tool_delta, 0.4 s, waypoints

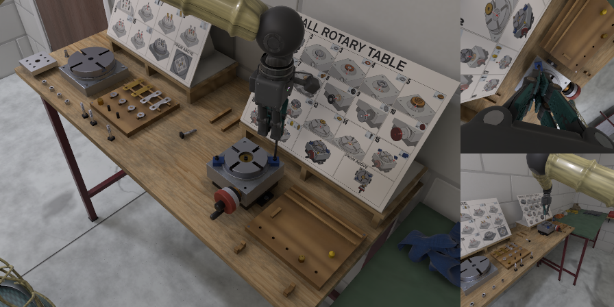R 89 611 674, 0 100 0, -45 0 -90, 4. Base. Camera 1650, 0 71 70, 100 0 0

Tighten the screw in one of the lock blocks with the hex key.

R501496501500499527496
